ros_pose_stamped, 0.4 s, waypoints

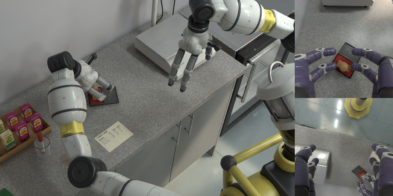R 675 0 1185, 0 0 -100, -46 89 0, 202, tips 29 -117 235, 29 116 235, -29 116 235, -29 -116 235. L 937 322 983, 13 -57 -81, -97 -22 0, 50, tips 29 37 213, 29 -38 213, -29 -38 213, -29 38 212. Camera -371 905 2553, 54 -36 -76, -50 -86 5
right_pose: {position: {x: 0.6748, y: -0.0003, z: 1.1853}, orientation: {x: 0.237, y: -0.971, z: 0.000, w: 0.000}}
right_gripper: {position: 0.2017}
right_thumb: {thumb_x: 0.0295, thumb_y: -0.1166, thumb_z: 0.2346}
right_index: {index_x: 0.0295, index_y: 0.1164, index_z: 0.2347}
right_middle: {middle_x: -0.0295, middle_y: 0.1164, middle_z: 0.2347}
right_ring: {ring_x: -0.0295, ring_y: -0.1164, ring_z: 0.2347}
left_pose: {position: {x: 0.9370, y: 0.3216, z: 0.9829}, orientation: {x: 0.745, y: -0.593, z: 0.239, w: 0.191}}
left_gripper: {position: 0.0496}
left_thumb: {thumb_x: 0.0295, thumb_y: 0.0375, thumb_z: 0.2129}
left_index: {index_x: 0.0295, index_y: -0.0377, index_z: 0.2127}
left_middle: {middle_x: -0.0295, middle_y: -0.0381, middle_z: 0.2127}
left_ring: {ring_x: -0.0295, ring_y: 0.0379, ring_z: 0.2123}

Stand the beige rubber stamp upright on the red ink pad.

right_pose: {position: {x: 0.6748, y: -0.0002, z: 1.1852}, orientation: {x: 0.238, y: -0.971, z: 0.000, w: 0.000}}
left_pose: {position: {x: 0.9343, y: 0.3205, z: 1.0210}, orientation: {x: 0.745, y: -0.593, z: 0.239, w: 0.191}}
left_gripper: {position: 0.0677}
left_thumb: {thumb_x: 0.0295, thumb_y: 0.0485, thumb_z: 0.2309}
left_index: {index_x: 0.0295, index_y: -0.0498, index_z: 0.2317}
left_middle: {middle_x: -0.0295, middle_y: -0.0491, middle_z: 0.2317}
left_ring: {ring_x: -0.0295, ring_y: 0.0489, ring_z: 0.2322}
